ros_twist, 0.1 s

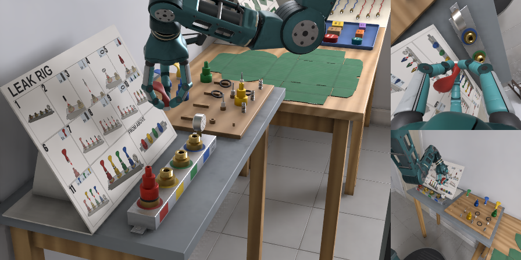R 460 36 127, 0 0 -100, -24 97 0, 11, tips 0 -12 151, 11 6 151, -15 8 152. Base. Camera 262 1167 605, 11 -90 -43, -99 -12 0

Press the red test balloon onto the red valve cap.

twist: {linear: {x: -0.001, y: 0.214, z: 0.001}, angular: {x: 0.02, y: 0.01, z: 0.05}}
gripper: {position: 0.017}
thumb: {thumb_x: 0.000, thumb_y: 0.000, thumb_z: 0.000}
index: {index_x: 0.000, index_y: 0.000, index_z: 0.000}
middle: {middle_x: 0.000, middle_y: 0.000, middle_z: 0.000}
cmd_vel: {linear: {x: 0.000, y: 0.000}, angular: {z: 0.00}}
